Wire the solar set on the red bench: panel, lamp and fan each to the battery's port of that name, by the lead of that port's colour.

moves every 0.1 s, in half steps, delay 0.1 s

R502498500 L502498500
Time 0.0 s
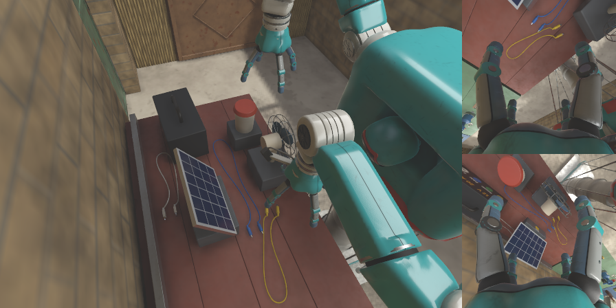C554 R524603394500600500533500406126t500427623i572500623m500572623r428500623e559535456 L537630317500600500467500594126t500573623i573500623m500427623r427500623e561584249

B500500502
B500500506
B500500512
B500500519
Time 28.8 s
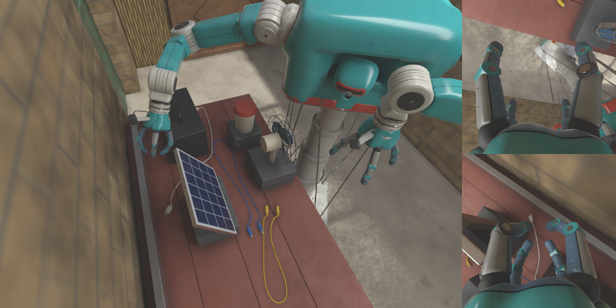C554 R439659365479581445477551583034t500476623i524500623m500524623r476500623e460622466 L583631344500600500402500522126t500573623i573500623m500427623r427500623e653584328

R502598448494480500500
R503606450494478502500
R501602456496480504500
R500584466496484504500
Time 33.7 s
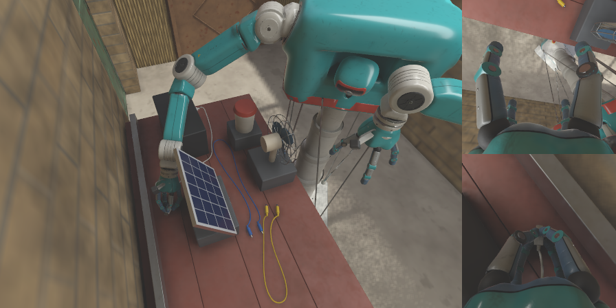C554 R442707343487579441451547574012t500494624i507500624m500519623r480500623e462635440 L583631344500600500402500522126t500573623i573500623m500427623r427500623e653583328

R500496502t500527475i463500460m500462468r538500468
Rt500524478i464500462r537500469
Rt500522480
hold
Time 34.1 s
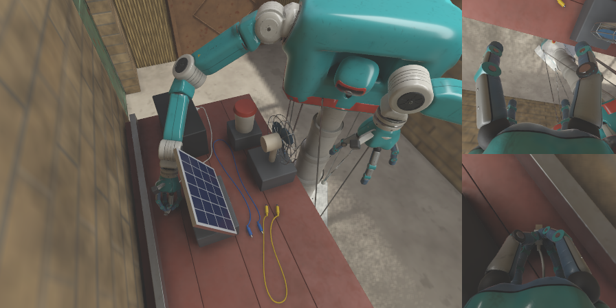C554 R442707343487579441451547574005t500498620i506500622m500517622r482500622e462635440 L583631344500600500402500522126t500573623i573500623m500427623r427500623e653583328

hold
hold
hold
hold
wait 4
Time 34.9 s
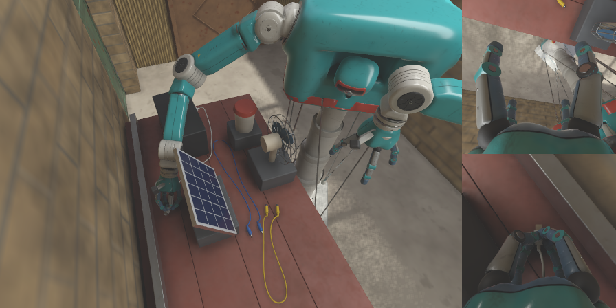C554 R442707343487579441451547574005t500498620i506500622m500517622r482500622e462635440 L583631344500600500402500522126t500573623i573500623m500427623r427500623e653583328

hold
hold
hold
hold
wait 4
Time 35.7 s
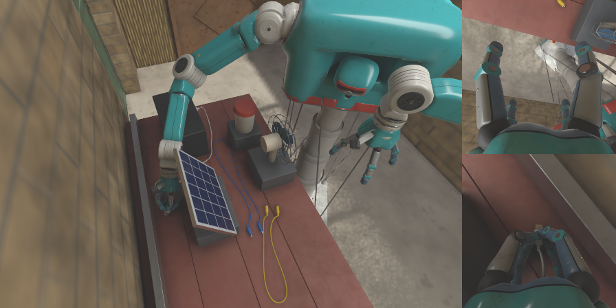C554 R442707343487579441451547574005t500498620i506500622m500517622r482500622e462635440 L583631344500600500402500522126t500573623i573500623m500427623r427500623e653583328

hold
hold
hold
hold
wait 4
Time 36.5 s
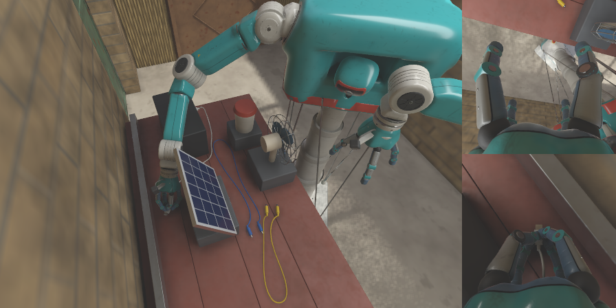C554 R442707343487579441451547574005t500498620i506500622m500517622r482500622e462635440 L583631344500600500402500522126t500573623i573500623m500427623r427500623e653583328

hold
hold
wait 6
R500498502
R500500502
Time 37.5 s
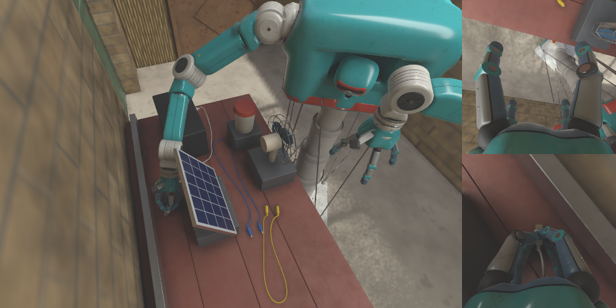C554 R442707343486579441451547574005t500498620i506500622m500517622r482500622e462635440 L583631344500600500402500522126t500573623i573500623m500427623r427500623e653583328

hold
R502496500
hold
hold
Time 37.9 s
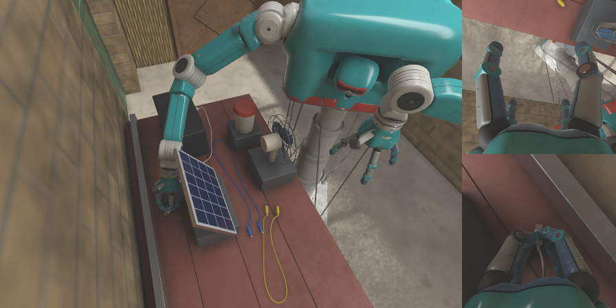C554 R442707343487579441451547574005t500498620i506500622m500517622r482500622e463635440 L583631344500600500402500522126t500573623i573500623m500427623r427500623e653583328

hold
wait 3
R500486502
R500474502
R500458502
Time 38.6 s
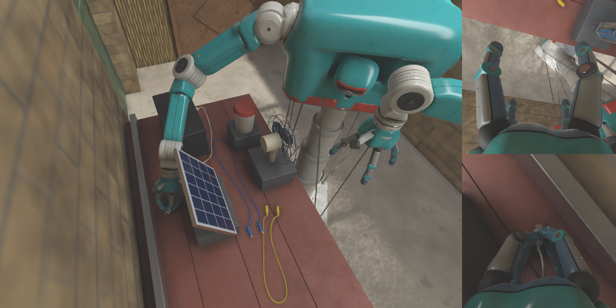C554 R442706343487579441451547574005t500498620i506500622m500517622r482500622e462634440 L583631344500600500402500522126t500573623i573500623m500427623r427500623e653583328

R502446502
R500442502
R500450502
R500468502
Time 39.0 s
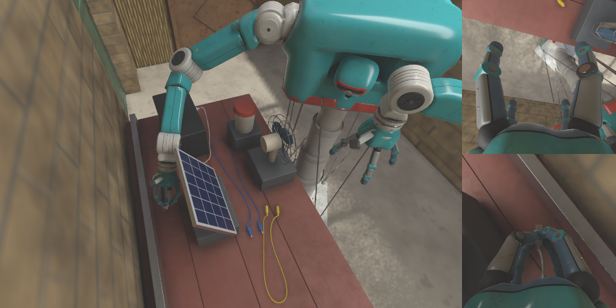C554 R442695343486579441451546574005t500498620i506500622m500517622r482500622e459628443 L583631344500600500402500522126t500573623i573500623m500427623r427500623e653583328

R500486502
hold
hold
hold
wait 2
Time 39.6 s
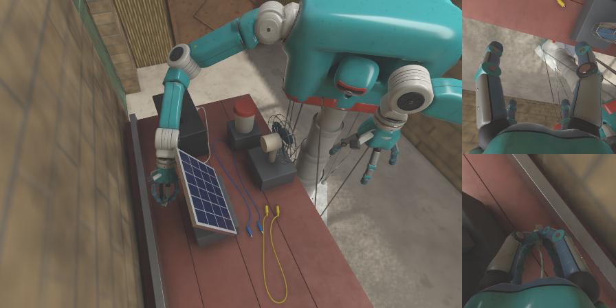C554 R442693343486579441451547574005t500498620i506500622m500517622r482500622e458628443 L583631344500600500402500522126t500573623i573500623m500427623r427500623e653583328

hold
hold
hold
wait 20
R505478518498504498500
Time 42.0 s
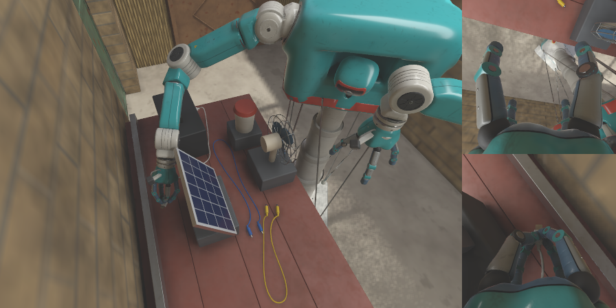C554 R442693343487579441451547574005t500498620i506500622m500517622r482500622e458628443 L583631344500600500402500522126t500573623i573500623m500427623r427500623e653583328

R509458538496510496500
R514442565493514492500
R524436585491516489500
R533434596487516487500
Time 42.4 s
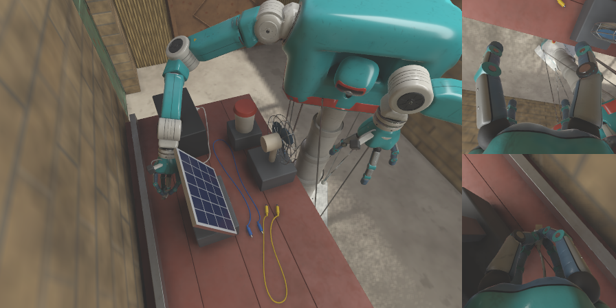C554 R444684353485578439459551575005t500498620i506500622m500517622r482500622e457619458 L583631344500600500402500522126t500573623i573500623m500427623r427500623e653583328

R541436597483518485500
R547444595481520483500
R551452595481522481500
R553456595481522479500
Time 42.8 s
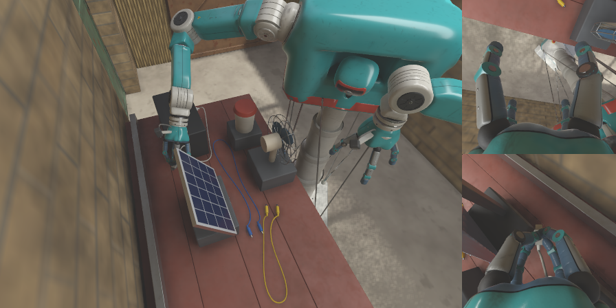C554 R453672374485572432476564573005t500498620i506500622m500517622r482500622e465613484 L583631344500600500402500522126t500573623i573500623m500427623r427500623e653584328

R552460593480522477500
R546470581483520481500
R534478564487516485500e585512572
R518488535e553512541
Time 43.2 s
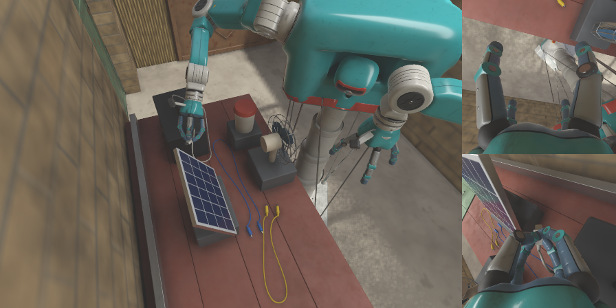C554 R464664392484565425497575566005t500498620i506500622m500517622r482500622e483614504 L583631344500600500402500522126t500573623i573500623m500427623r427500623e653583328

R505494512498502498500e519506513
Re502502502
R500498500
hold
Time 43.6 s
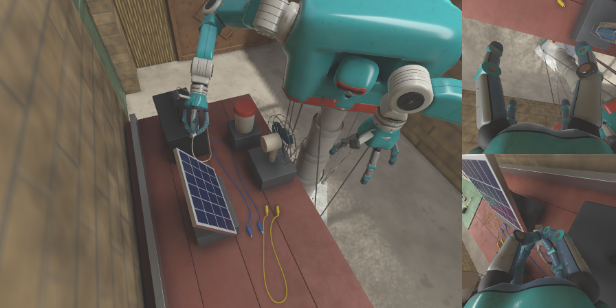C554 R465663395484563424500577564005t500498620i506500622m500517622r482500622e486615506 L583631344500600500402500522126t500573623i573500623m500427623r427500623e653584328

hold
R500498502
R502500502
hold
